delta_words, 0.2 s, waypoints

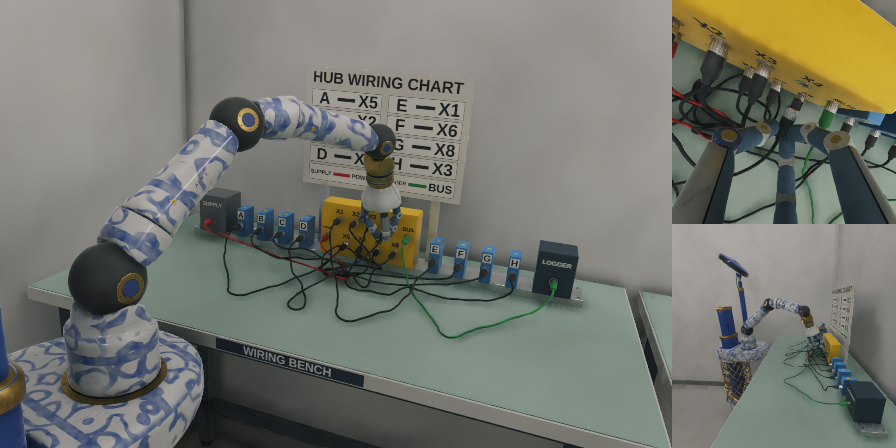R 136 425 1259, 14 93 33, 91 1 -42, 7, tips 0 -15 147, 7 9 145, -6 7 144. Base. Camera 545, 2 31 95, 100 -6 0

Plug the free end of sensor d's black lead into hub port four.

R right 3 up 3 away 8 tipnear 5 tipleft 2 close 7t500514493i492490494m507492495 B500500500
